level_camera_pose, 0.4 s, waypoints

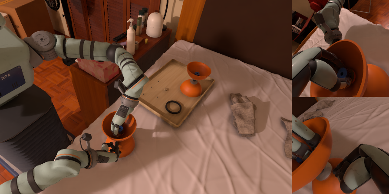R -60 634 317, 21 45 87, 87 33 -38, 0, tips 18 37 67, 15 38 104, 5 37 62. L -50 573 351, 0 100 0, 42 0 91, 19, tips 13 -23 104, 18 -56 105, 3 -55 105. Base. Camera 687, 7 74 67, 100 -9 0
R485658329521545587587533462000t500500500i500500500m500500500 L488643338500600500542500591019t500500500i500500500m500500500 B500500500

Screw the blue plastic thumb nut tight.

R485660330521546586586533462000t500500501i496523504 L488643338500600500578500563005t500489497i499505498m500504499
